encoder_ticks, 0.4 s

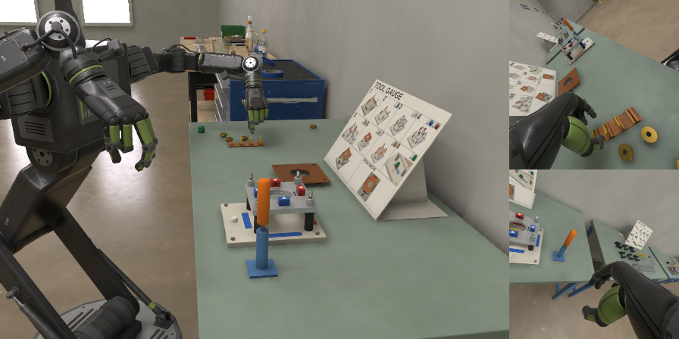R joints 93 76 -64 121 78 -90 47, 429 -329 246, 0 0 -100, 100 -8 0, 41, tips 15 19 124, 24 75 125, 6 75 126, -10 40 66, -21 39 60. L joints 116 102 -118 93 120 -75 -73, 329 491 65, 0 0 -100, -50 87 0, 22, tips 15 -21 124, 15 -73 125, 7 -43 74, -10 -40 66, -22 -39 59. Torso joints 393. Base. Camera 883 -916 517, -33 87 -37, 93 36 2
3111,2910,1319,3423,2930,1020,2585,41,15,19,124,24,75,125,6,75,126,-10,40,66,-21,39,60,3368,3205,707,3109,3412,1194,1221,22,15,-21,124,15,-73,125,7,-43,74,-10,-40,66,-22,-39,59,393,0,0,2048

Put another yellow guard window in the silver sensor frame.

3111,2910,1319,3423,2930,1020,2585,41,15,19,124,24,75,125,6,75,126,-10,40,66,-21,39,60,3340,3197,660,3106,3428,1262,1186,23,15,-20,124,15,-73,126,7,-44,74,-10,-40,65,-21,-39,59,393,0,0,2048
